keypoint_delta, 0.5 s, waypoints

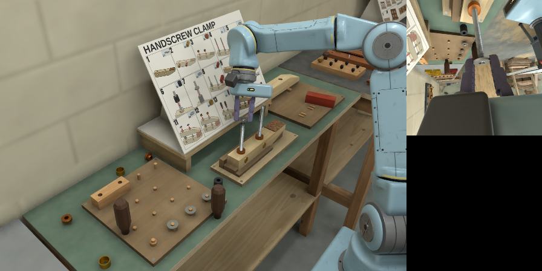R 94 499 808, -9 86 -50, 98 -1 -19, 23. Base. Camera 665, 0 57 82, 100 0 0

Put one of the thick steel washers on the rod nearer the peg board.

R500552500523500495478501504 B500500500
